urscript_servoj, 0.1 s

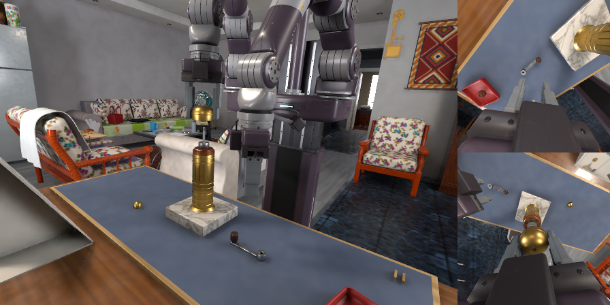R joints -24 36 7 91 0 46 -5, 469 9 291, 0 -1 -100, 49 -87 1, 55. L joints -3 42 29 76 -1 34 -49, 503 179 159, -1 0 -100, -80 -60 1, 35. Torso joints 810. Base. Camera 894 413 344, -78 -58 -25, -61 79 5
servoj([-0.4226, 0.6263, 0.1177, 1.5862, 0.0054, 0.8061, -0.0914]) # right
rq_move(107) # right
servoj([-0.0548, 0.7260, 0.5057, 1.3316, -0.0196, 0.5850, -0.8512]) # left
rq_move(160) # left
set_torso([0.810])
set_base([0.000, 0.000, 0.0000])

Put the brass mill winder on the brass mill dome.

servoj([-0.4308, 0.6365, 0.1248, 1.5840, 0.0123, 0.7885, -0.0878]) # right
rq_move(120) # right
servoj([-0.0091, 0.7857, 0.5197, 1.2978, -0.0261, 0.5333, -0.7166]) # left
set_base([0.000, 0.000, 0.0003])
